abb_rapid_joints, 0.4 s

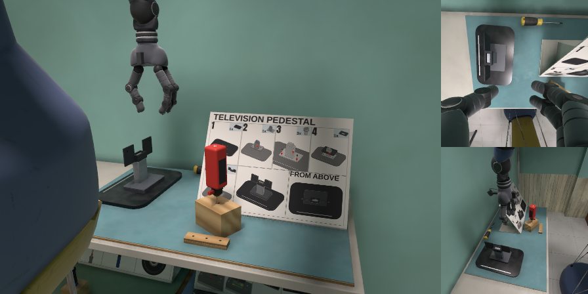R joints 109 17 -114 92 -72 18 -93, 803 -13 1126, -2 -2 -100, -22 -98 2, 60, tips 0 -42 177, 15 41 178, -15 40 178. Torso joints 831. Base. Camera -116 -339 1290, 95 13 -29, 13 -99 -1
MoveAbsJ [109.5,16.7,-114.2,92.4,-72.1,18.2,-93.0], vmax, fine, tool0;
g_MoveTo 59.7;
Set_thumb [0.0,-41.7,176.5];
Set_index [15.2,40.6,178.1];
Set_middle [-15.2,40.3,178.1];
Set_torso [831.0];
Set_base [0.0,0.0,0.0];

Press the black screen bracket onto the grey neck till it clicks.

Stop;
